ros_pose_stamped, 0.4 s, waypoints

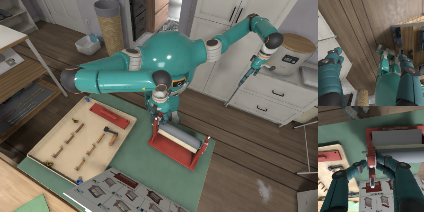R 385 -168 186, 2 0 -100, 72 69 2, 18, tips 0 -17 145, 12 18 146, -12 18 146. L 240 420 182, 0 0 -100, 42 -91 0, 126, tips 0 75 145, 12 -74 147, -12 -74 147. Base. Camera 725 -290 782, -55 19 -81, 27 96 5
right_pose: {position: {x: 0.3849, y: -0.1685, z: 0.1862}, orientation: {x: 0.392, y: 0.920, z: 0.004, w: 0.012}}
right_gripper: {position: 0.0179}
right_thumb: {thumb_x: 0.0000, thumb_y: -0.0172, thumb_z: 0.1446}
right_index: {index_x: 0.0115, index_y: 0.0179, index_z: 0.1461}
right_middle: {middle_x: -0.0115, middle_y: 0.0177, middle_z: 0.1461}
left_pose: {position: {x: 0.2400, y: 0.4201, z: 0.1820}, orientation: {x: 0.976, y: 0.217, z: 0.000, w: 0.001}}
left_gripper: {position: 0.1261}
left_thumb: {thumb_x: 0.0000, thumb_y: 0.0751, thumb_z: 0.1454}
left_index: {index_x: 0.0115, index_y: -0.0741, index_z: 0.1465}
left_middle: {middle_x: -0.0115, middle_y: -0.0741, middle_z: 0.1465}
base: {forward: 0.0000, left: 0.0000, turn_left: 0.000}

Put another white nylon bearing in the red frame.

right_pose: {position: {x: 0.3848, y: -0.1684, z: 0.1863}, orientation: {x: 0.391, y: 0.920, z: 0.004, w: 0.012}}
right_gripper: {position: 0.0206}
right_thumb: {thumb_x: 0.0000, thumb_y: -0.0191, thumb_z: 0.1448}
right_index: {index_x: 0.0115, index_y: 0.0203, index_z: 0.1462}
right_middle: {middle_x: -0.0115, middle_y: 0.0201, middle_z: 0.1463}
